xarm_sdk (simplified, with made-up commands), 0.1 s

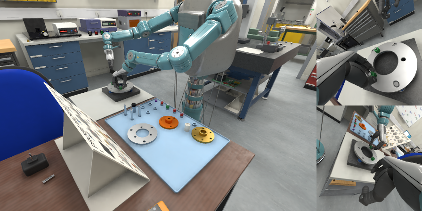R 593 -213 102, 0 -1 -100, 9 100 -1, 30, tips 16 16 107, 16 78 107, 6 44 74. L 560 37 72, 0 0 -100, -91 41 0, 11, tips 16 -33 124, 24 -60 125, 7 -59 125. Base. Camera 610 975 514, -26 -80 -53, -96 29 3
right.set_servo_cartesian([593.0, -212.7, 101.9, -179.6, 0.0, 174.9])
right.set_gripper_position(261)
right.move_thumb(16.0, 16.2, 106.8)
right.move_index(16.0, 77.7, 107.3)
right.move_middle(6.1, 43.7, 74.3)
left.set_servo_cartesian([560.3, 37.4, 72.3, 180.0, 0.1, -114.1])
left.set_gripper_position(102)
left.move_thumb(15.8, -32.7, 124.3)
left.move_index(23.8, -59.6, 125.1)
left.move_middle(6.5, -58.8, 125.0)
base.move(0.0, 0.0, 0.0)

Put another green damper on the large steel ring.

right.set_servo_cartesian([592.8, -212.9, 101.6, -179.6, 0.0, 174.9])
right.set_gripper_position(264)
right.move_thumb(15.5, 15.4, 106.7)
right.move_index(15.4, 78.1, 107.3)
right.move_middle(6.1, 43.9, 73.7)
left.set_servo_cartesian([560.3, 37.3, 69.3, 180.0, 0.1, -114.1])
left.set_gripper_position(0)
left.move_thumb(17.7, -50.0, 118.8)
left.move_index(21.9, -49.8, 121.4)
left.move_middle(6.0, -50.4, 121.4)
base.move(-0.1, 0.2, 0.0)
